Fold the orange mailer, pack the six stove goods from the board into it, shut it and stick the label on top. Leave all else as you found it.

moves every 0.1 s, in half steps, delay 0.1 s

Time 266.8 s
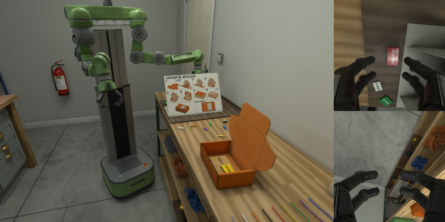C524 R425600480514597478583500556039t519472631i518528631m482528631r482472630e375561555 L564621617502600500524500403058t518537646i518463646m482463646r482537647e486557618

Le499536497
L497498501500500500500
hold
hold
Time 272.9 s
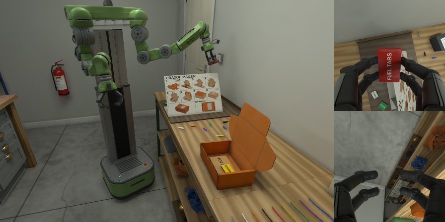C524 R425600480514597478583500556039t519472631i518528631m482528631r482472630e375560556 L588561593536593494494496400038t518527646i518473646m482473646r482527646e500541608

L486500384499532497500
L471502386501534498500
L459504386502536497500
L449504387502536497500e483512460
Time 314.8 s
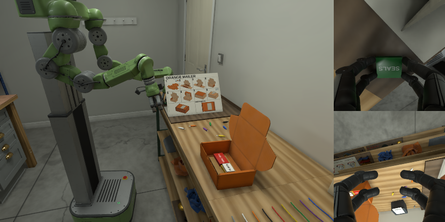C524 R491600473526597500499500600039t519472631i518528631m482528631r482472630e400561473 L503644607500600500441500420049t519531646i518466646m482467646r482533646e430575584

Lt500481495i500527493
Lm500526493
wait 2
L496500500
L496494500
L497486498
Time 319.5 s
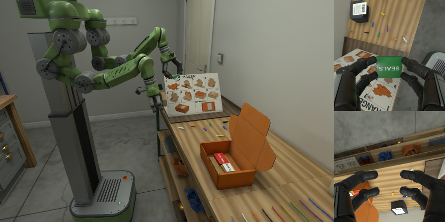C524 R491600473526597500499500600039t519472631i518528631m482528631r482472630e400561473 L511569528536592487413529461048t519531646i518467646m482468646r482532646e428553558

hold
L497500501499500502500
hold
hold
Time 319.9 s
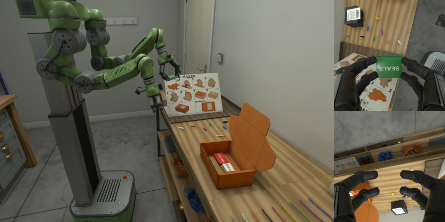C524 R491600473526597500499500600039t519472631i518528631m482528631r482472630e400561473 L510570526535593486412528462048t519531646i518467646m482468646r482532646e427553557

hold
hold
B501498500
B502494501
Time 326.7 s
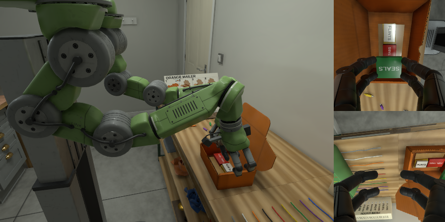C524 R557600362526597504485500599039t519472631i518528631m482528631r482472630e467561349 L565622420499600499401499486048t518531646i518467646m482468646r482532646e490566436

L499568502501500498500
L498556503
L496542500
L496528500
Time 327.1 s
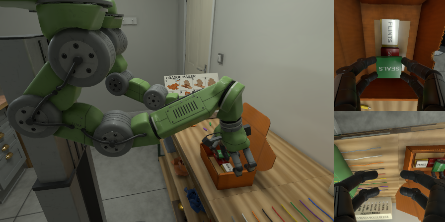C524 R557600362526597504485500599039t519472631i518528631m482528631r482472630e467561349 L565634420499600500401499486048t518531646i518467646m482468646r482532646e489570436

L496518500
L497510501
hold
hold
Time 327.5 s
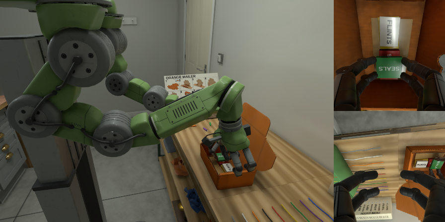C524 R557600362526597504485500599039t519472631i518528631m482528631r482472630e467561349 L565637420500600500401500486048t518531646i518467646m482468646r482532646e489571436

hold
Rt500498503i500503503m500502503r500498503
Rt500488510i500513511m500513511r500487511
Rt500474515i500530516m500530516r500470516
Rt500464513i500537513m500538513r500462513
Rt499467506i500532505m500532505r500468505
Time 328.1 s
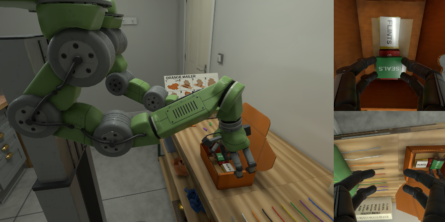C524 R557600362526597504485500599078t519454644i518548644m482548645r482452644e467561349 L564637420500600500401500486048t518531646i518467646m482468646r482532646e489571436

Rt499479501i500519500m500519500r500481500
Rt500490499
hold
Rt500500499i500499500m500499500r500501500 Lt501483496i500525494m500525493r500476493
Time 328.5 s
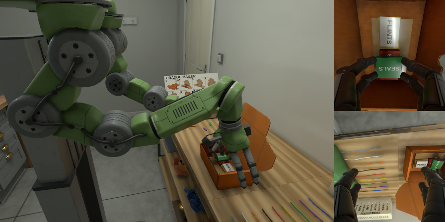C524 R557600362526597504485500599126t518427647i518574646m482574646r482426646e467561349 L565637420500600500401500486048t518531646i518467646m482468646r482532646e489571436

Rt500509500i500493500m500493500r500507500 L497500501t500492498i500512498m500512498r500488498
Rt500513500i500487500m500488500r500513500 Lt499500500i500500501m500500501r500500501
Rt500512500i500488500m500489500r500512500 L496494502t499501500i500499500m500499500r500501500
Rt500508500i500488500m500489500r500512500 L496482502t500501500i500499500m500499500r500501500
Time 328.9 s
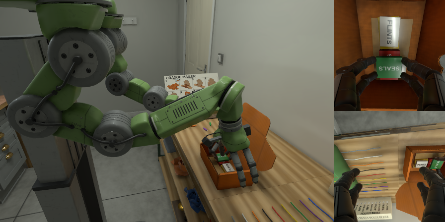C524 R557600362526597504485500599112t518437647i518564647m482565647r482436647e467561349 L564637420500600500401500486051t518532646i518465647m482466647r482533646e489571436

Rt500505500i500488500m500489500r500512500 L499454502t500502499i500499499m500499499r500501499
Rt500504500i500488500m500489500r500512500 L501424503t500503500i500498500m500498500r500503500e506482502
Rt500505500i500488500m500489500r500512500 L498412518496512502500t501509500i500492500m500493500r500508500
Rt500506500i500488500m500489500r500512500 L490420541492532505500t501507500i500494500
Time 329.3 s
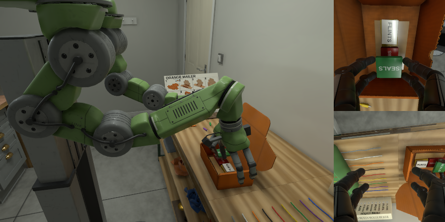C524 R557600362526597504485500599090t518444647i518550647m482552647r482450647e467562349 L565626420500600500401500486056t517535646i518463646m482464646r482536646e489568436

R506492506502490504500t500508500i500488500m500489500r500512500 L487442565487554506500t501505500i500497500m500495500r500505500
R519482515505472508500t500509500i500488500m500488500r500512500 L486470581482572505500
R531474518508460510500t500509500i500488500m500488500r500512500 L486488584479580503500
R534474517508456510500t500509500i500490500m500488500r500511500 L492490576477582499500
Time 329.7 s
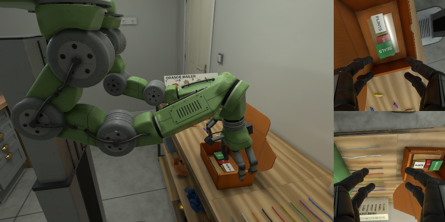C524 R559598364522597509473497596067t518453647i518537647m482539647r482463647e475560350 L562616433495599490404498528067t519542646i518458646m482458646r482542646e489566444

R535474513511456509500t500509500i500495500m500495500r500505500 L496488569475582494500
R532476509512456508500t500511500i500496500m500495500r500504500 L497486564475580491500
R532478506514456504500t500512500m500496500 L501482562474578485500
R533484507515456503500t500505499i500490498m500490498r500510498 L503480559473578483500
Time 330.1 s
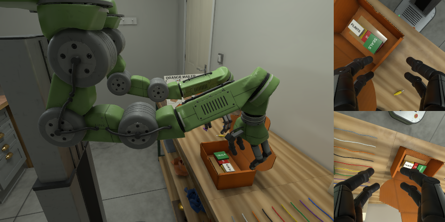C524 R567593366510597522444487582048t518465647i518529647m482531647r482471647e488554349 L562614447490597476435512575067t519542646i518459646m482458646r482542646e492564453

R537486509516458501500t500516495i500474491m500473491r500526491 L508480555472576477500
R540486509517458499500t500503499i500497499m500497499r500503499e570496490 L512482548472574473500e526472541
R539490506518458497500t500500501i500508502m500507502r500492502 L515480540472574470500
R538494500520460494500 L516476534472572466500
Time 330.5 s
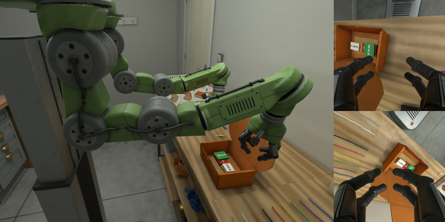C524 R575591369500594535422478559022t518477645i518515643m482516643r482485643e502552347 L565610457490592462487537592067t519542646i518459646m482458646r482542646e497560461

R539496499523462493500 L520474527473570461500e527476536
R539496499524462492500 L524472522473568457500
R537498498524462489500 L526470519475566453500
R538504496525464487500 L528470516477564450500
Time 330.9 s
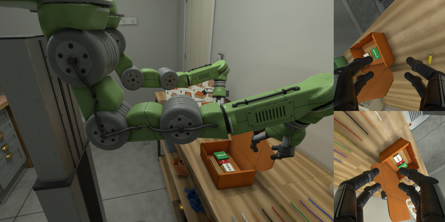C524 R583590369492587549408475530039t518472647i518527647m482527647r482473646e514548343 L570605462492585448544550575067t519542646i518459646m482458646r482542646e503555469

R540508493526464486500 L532468513477562447500
R541510491527466484500 L535466508476560444500
R539514487525468483500 L537464505478556441500
R537516483526470481500 L538464500481554438500
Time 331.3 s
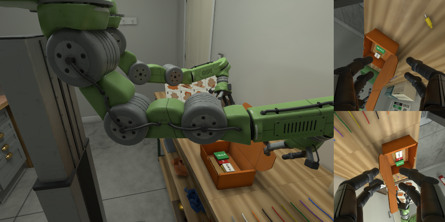C524 R592592368485578561402481500039t518472647i518528647m482527647r482473647e526545339 L577598464497577436586534538067t519542646i518459646m482458646r482542646e508552474

R526512486521478485500 L526472500486538451500
R510504492510490492500 L508486498495518475500
L497494498
R493498500
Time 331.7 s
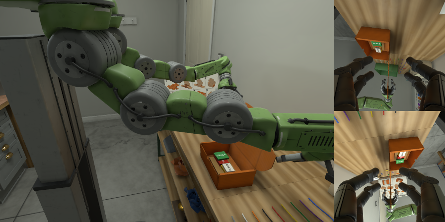C524 R597594366482571568402489485039t518472647i518528647m482527647r482473647e532543336 L583594464502572430598511514067t519542646i518459646m482458646r482542646e510551476

hold
hold
hold
R496498502
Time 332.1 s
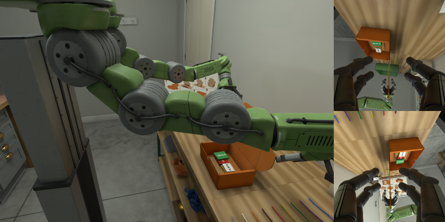C524 R597594366483571568402490486039t518472647i518528647m482527647r482473647e532543336 L582593464503572430598511514067t519542646i518459646m482458646r482542646e510551476

L494498498
hold
hold
hold
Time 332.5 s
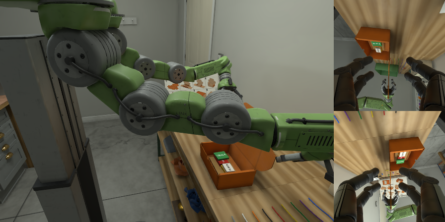C524 R597594366483571568402490486039t518472647i518528647m482527647r482473647e531543336 L582594464502572430598511515067t519542646i518459646m482458646r482542646e510551476

R488524523t500501500i500498500m500498500r500501500 L495520475t500497500i500503500m500503500r500496500
R482548543t500505499i500493499m500493499r500507499 L496542450t500491500i500509500m500509500r500491500
R480556549t500501500i500499500m500499500r500501500 L498552444t500488500i500512500m500512500r500488500
R484544544 L501544451t500488500i500512500m500512500r500488500
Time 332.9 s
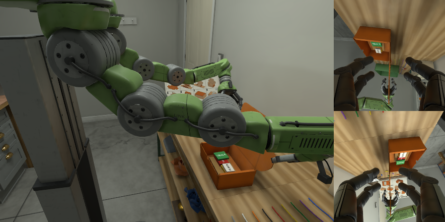C524 R595600372482572568402489485033t518475646i518524646m482524646r482476646e529550339 L582599458502572430598511514057t519536646i518463646m482463647r482537646e509557472

R486540541 L500544455t500496499i500506499m500507499r500494499
R485538538 L497540460t500484496i500523494m500523494r500477494
R489522524 L496526476t500498500i500502500m500503500r500498500
Lt500490498i500514496m500514496r500486497
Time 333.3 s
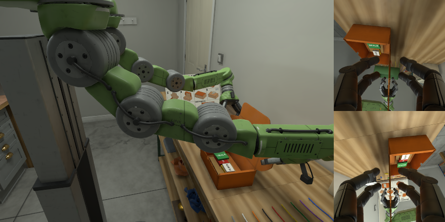C524 R593609380482572568402489485036t518474647i518526646m482526647r482474646e527555343 L583609449502572430598511514027t519522644i518480644m482480644r482520644e508561468

R497496501 Lt500506502i500492503m500492503r500508503
Lm500493502
Lt500506502i500491503
hold
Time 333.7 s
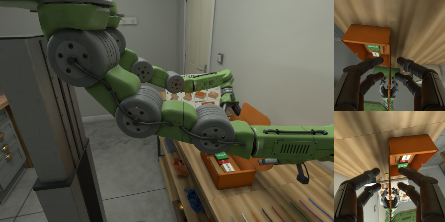C524 R593609380483572568402490486036t518474647i518526646m482526647r482474646e527555343 L583609449502572430598511514033t519525646i518476646m482476646r482524646e508561468

hold
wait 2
R496496500t500505500i500495500m500495500r500505500 Lt500495500i500505500m500505500r500496500
hold
Rt500505500i500495500m500495500 Lt500495500i500505500m500505500r500496500
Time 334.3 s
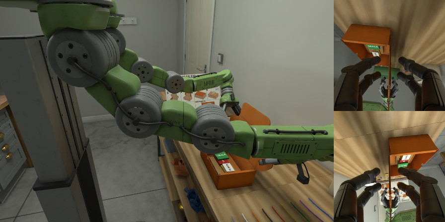C524 R593609380483572568402490486030t518477647i518523647m482523647r482477646e527555343 L583609449502572430598511515030t519523647i518477647m482477647r482524646e508561468

Rt500505500i500495500m500495500r500505500 Lt500495500i500505500m500505500r500496500
Rt500505500i500495500m500495500r500505500 Lt500495500i500505500m500505500r500496500
Rt500505500i500495500m500495500 Lt500495500i500505500m500505500r500496500
Rt500505500i500495500m500495500r500505500 Lt500495500i500505500m500505500r500496500
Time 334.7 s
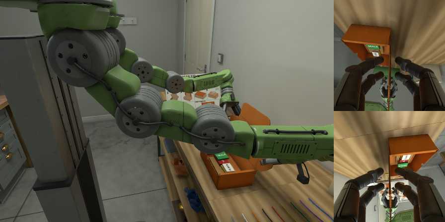C524 R593609380483571568402490486019t518483647i518518647m482518647r482482646e527555343 L583609449502572430598511515019t519517646i518482647m482482647r482519646e508561468

Rt500505500i500495500m500495500r500505500 Lt500495500i500505500m500505500r500496500
Rt500505500i500495500m500495500r500505500 Lt500495500i500505500m500505500r500496500
Rt500505500i500495500m500495500r500505500 Lt500495500i500505500m500505500r500496500
Rt500505500i500495500m500495500r500505500 Lt500495500i500505500m500505500r500496500
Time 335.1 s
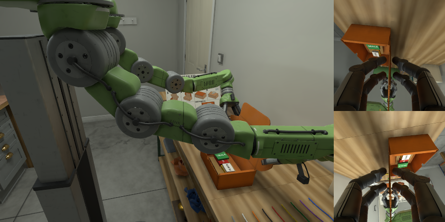C524 R593609380483571568402490486007t518489647i518512647m482512647r482488647e527555343 L583609449502572430598511515007t519511646i518488647m482488647r482515646e508561468

Rt500505500i500495500m500495500r500505500 Lt500495500i500505500m500505500r500496500
Rt500505500i500495500m500495500r500505500 Lt500495500i500506500m500505500r500495500
Rt500502500i500497500m500499500r500505500 Lt500501500i500505500m500505500r500495500
Rt500506497i500490496m500490496r500508496 Li500501499m500501499r500495500
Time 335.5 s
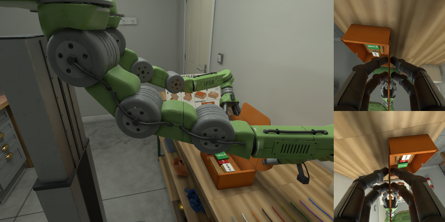C524 R593609380483572568402490486000t518493647i518509647m482509647r482492647e527555343 L583609449503572430598511515000t519508647i518492648m482492647r482510647e508561468

Rt500519489i500472483m500472483r500526484 Lt500501499m500500499r500495500
Rt500530479i500458467m500458467r500540468 Lt500490496i500512495m500511495r500490496
Rt500533476i500455462m500455462r500543464 Lt500477489i500531482m500530483r500472483
Ri500456463m500456463r500542465 Lt500468479i500544466m500543467r500459467
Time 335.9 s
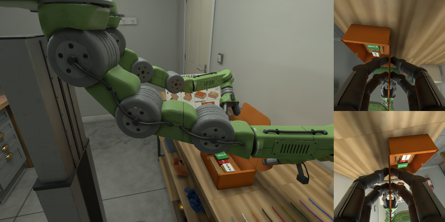C524 R593609380482572568402490485000t518495646i518507646m482507646r482494645e527555343 L583609449502572430598511515000t519507646i518494647m482494646r482507646e508561468

Lt500466476i500546461m500545462r500456463
hold
R491496499498514499500t500531478 L491496499502486501500m500544463r500457464
R481496500496536500500e438564501 L482496495504464500500
R471496501496552500500 L473494490504448500500
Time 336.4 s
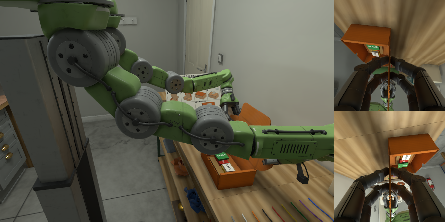C524 R593609380487572568401490492000t519495645i518507646m482506646r482495645e521561343 L583609449507573432597511521000t519506646i518494646m482495646r482506646e502567466

R466494502496558500500 L470492488504442500500
R468494506497558498500 L471494486504442500500
R471496508497558498500 L475496484504442498500
R475500513497558498500 L480500483504442498500
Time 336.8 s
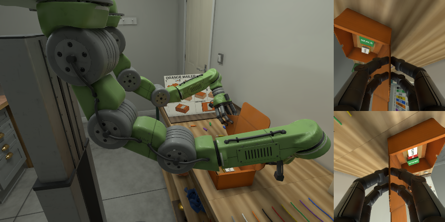C524 R588608381516575564406492533000t519495645i518507646m482507646r482495645e499575346 L578608447533575443581509559000t519506646i518495646m482495646r482506646e483581459

R476500515496558495500 L482500479504442498500e424544459
R475500517497558493500 L482498479503442495500
R473500516497558493500 L481498478504442493500
R474500519498558492500 L482500476504442493500
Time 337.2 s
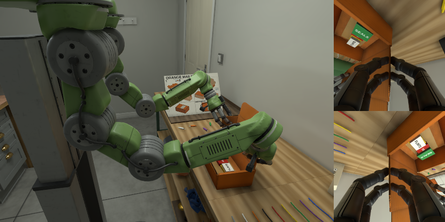C524 R584608383543576549427496569000t519495645i518507646m482506646r482495645e481583349 L575608444554576464550505587000t519506646i518495646m482495646r482506646e468589450

R474502519500558488500 L483504475502442489500r500458465
R475504520503558485500 L483508475501442487500
R477506521503556485500 L483508475501442484500
R475510520506552480500 L482510476501446479500
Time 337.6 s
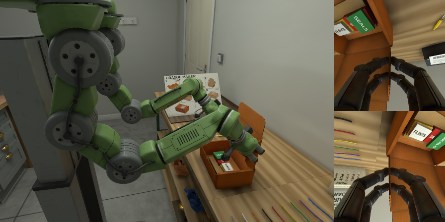C524 R580608386565571527461500592000t519495645i518507646m482507646r482495645e467586350 L572609440569572492511501599000t519506646i518495646m482495646r482506646e455592445

R471516515509546470500 L477514480501454469500
R467522507513538461500 L473522483503464459500
R462528504513528454500t500531477m500456464r500541467 L469528485502472452500
R462534500511518450500 L469532489505482448500
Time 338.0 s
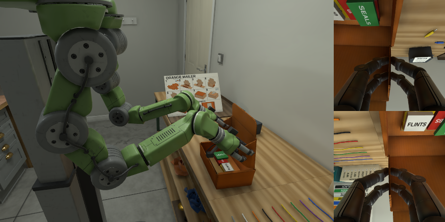C524 R575611388584554508491499600000t518495646i518507645m482507646r482495645e453590345 L568612437582554516480501598000t519506646i518495646m482494646r482506645e441594447

R468540498509508449500 L473536494505492448500r500459466
R472542496508502450500 L476540497506498449500
R474542495509500453500 L477540499507500452500
R481536497506498461500 L481534497507502459500
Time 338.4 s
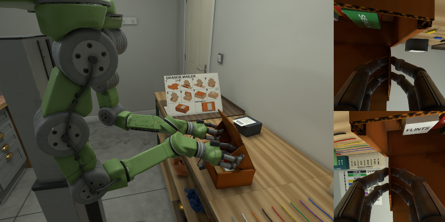C524 R569617388598521505496495600000t519495645i518507646m482507646r482495645e446594339 L563618435595522522476506597000t519506646i518495646m482494646r482506646e432596451

R488522500505498477500 L488520497
L495506497501500491500
hold
hold
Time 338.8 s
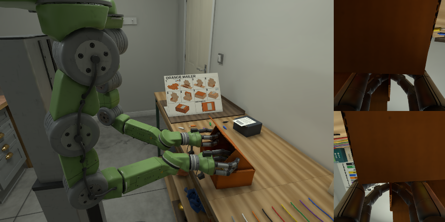C524 R567620388600507507493492600000t519495645i518507646m482507646r482495645e446595338 L561621435597508521478508597000t519506646i518495646m482495646r482507646e431596451

hold
Rt500520488i500470481m500470481r500528482
Rt500504498i500494498m500494498r500506498
Rt500499500i500501500m500501500r500499500
Rt500499500
Rt500499499i500502499m500502499r500499499
Rt500499499i500502499m500502499r500499499
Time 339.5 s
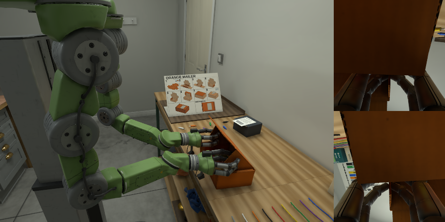C524 R567620388600507507494493600001t519491646i518509646m482509646r482492646e446595338 L561621435597508521478508597000t519506646i518495646m482495646r482507646e431596451

Rt500493500i500508500m500508500r500493500
Rt500488501i500510501m500510501r500488501
Rt500487500m500509501r500488501
Rt500491500i500505501r500493501
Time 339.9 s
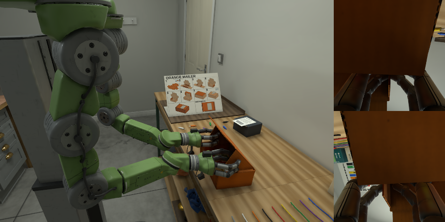C524 R567621388600507507494493600021t518480646i518517646m482517646r482482646e446595338 L561621435597508521478508597000t519506646i518495646m482495646r482507646e431596451

Rt500499500r500498500 Li500545461r500459467
Rt500503500
Ri500501500
Rt500502500
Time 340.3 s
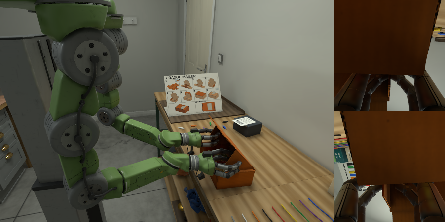C524 R567621388600507507494493600023t518480646i518520647m482520647r482480646e446595338 L561621435597508522478507597000t519506646i518495646m482495646r482507646e431596451

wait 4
R500500500
hold
R500500500
R500500500
hold
R497500501
R472498499
R441496495499502502500
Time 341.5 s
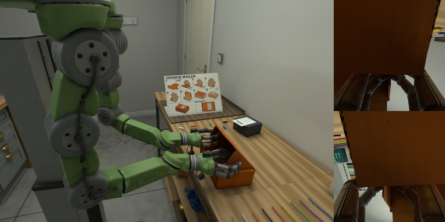C524 R565621388600507507494493600023t518480646i518520647m482520647r482480646e445595338 L561621435597508522478507597000t519506646i518495646m482495646r482507646e431596451

R428488482497504508500 Li500545460r500459468
R439478466494504517500
R462468445489502531500
R482456432486500544500
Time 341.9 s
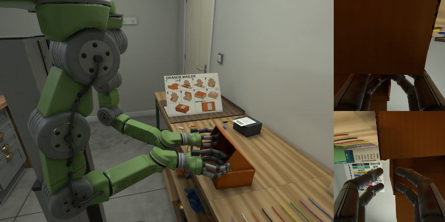C524 R553617381598520504497497600023t518480646i518520647m482520647r482480646e436590328 L561621435597508522478507597000t519506646i518495646m482495646r482507646e432596451

R493442434482496546500
R499428454475486543500
R500418474469476542500
R503408488466468542500e538476555
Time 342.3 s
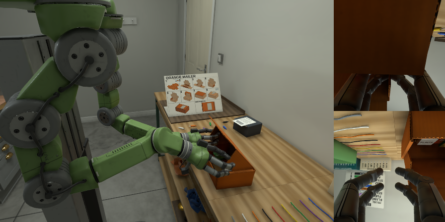C524 R552604370586550505488511599023t518480646i518520647m482520647r482480646e429583334 L561621435597508522478507597000t519506646i518495646m482495646r482507646e432596451

R506398499459462545500e583476560 Le500500500
R511394509455454545500
R517408530450446541500
R526424555448438533500
